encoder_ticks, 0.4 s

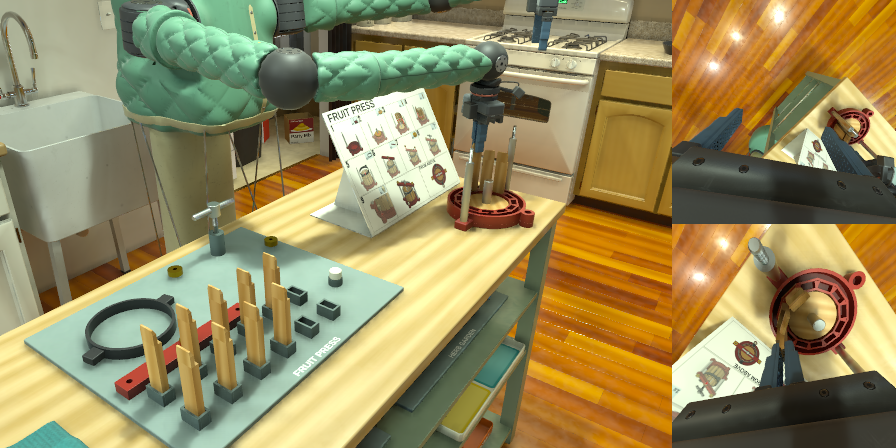R joints 86 10 -89 81 -94 89 12, 818 165 153, -1 0 -100, 86 -51 -1, 5. L joints 97 61 -82 91 93 -104 61, 810 492 363, 0 0 -100, 51 -86 0, 110. Torso joints 700. Base. Camera 1396 -1097 615, -57 69 -45, 77 63 0
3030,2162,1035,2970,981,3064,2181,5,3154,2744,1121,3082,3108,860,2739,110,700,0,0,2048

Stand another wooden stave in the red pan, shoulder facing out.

3024,2161,1031,2968,976,3058,2181,0,3154,2744,1121,3082,3108,860,2739,110,700,0,0,2048
